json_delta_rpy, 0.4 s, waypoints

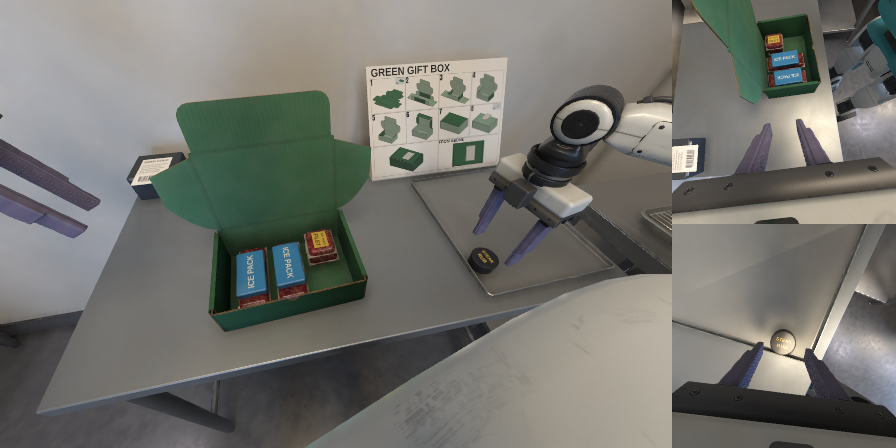R 289 -470 80, 0 0 -100, -100 8 0, 74. L 542 168 227, -9 -42 -91, -98 21 0, 44. Base. Head -27 47. Camera 141 -36 490, 61 -31 -73, -46 -89 0

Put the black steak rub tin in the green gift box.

{"right": {"position": {"x": 1.7, "y": -1.2, "z": -44.9}}, "left": {"position": {"x": 0.0, "y": 0.0, "z": -0.3}}, "base": {"forward": -0.1, "left": 0.0, "turn_left": 0.0}}
